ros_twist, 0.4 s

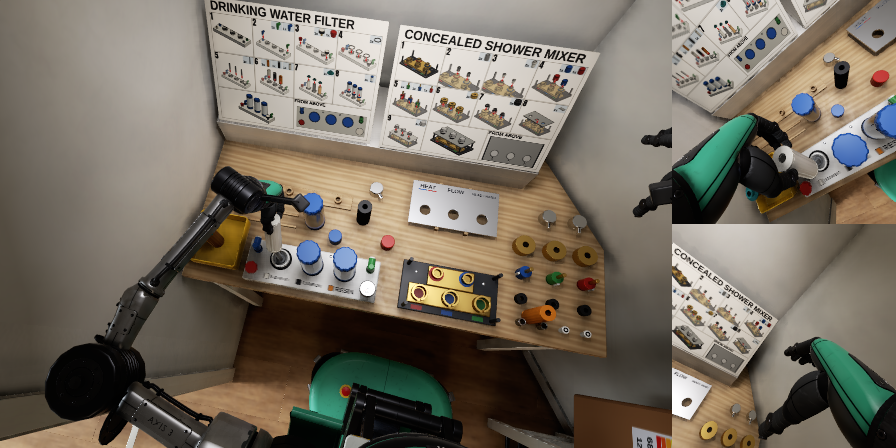R 585 -208 465, 21 0 -98, 98 0 21, 96, tips 15 -12 123, 21 106 124, 4 106 125, -13 107 122, -28 104 102. L 431 402 231, -37 -3 -93, -93 -6 37, 29, tips 15 -25 124, 24 -68 125, 6 -70 125, -10 -43 56, -22 -41 51. Base. Camera 204 191 1023, 30 9 -95, 25 -97 -1

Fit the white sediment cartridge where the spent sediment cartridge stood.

right_twist: {linear: {x: 0.000, y: 0.000, z: 0.000}, angular: {x: 0.00, y: 0.00, z: 0.00}}
right_gripper: {position: 0.096}
right_thumb: {thumb_x: 0.000, thumb_y: 0.000, thumb_z: 0.000}
right_index: {index_x: 0.000, index_y: 0.000, index_z: 0.000}
right_middle: {middle_x: 0.000, middle_y: 0.000, middle_z: 0.000}
right_ring: {ring_x: 0.000, ring_y: 0.000, ring_z: 0.000}
right_little: {little_x: 0.000, little_y: 0.000, little_z: 0.000}
left_twist: {linear: {x: -0.009, y: -0.003, z: 0.002}, angular: {x: 0.00, y: -0.08, z: 0.00}}
left_gripper: {position: 0.014}
left_thumb: {thumb_x: 0.000, thumb_y: 0.000, thumb_z: 0.000}
left_index: {index_x: 0.000, index_y: 0.000, index_z: 0.000}
left_middle: {middle_x: 0.000, middle_y: 0.000, middle_z: 0.000}
left_ring: {ring_x: 0.000, ring_y: 0.000, ring_z: 0.000}
left_little: {little_x: 0.000, little_y: 0.000, little_z: 0.000}
cmd_vel: {linear: {x: 0.000, y: 0.000}, angular: {z: 0.000}}
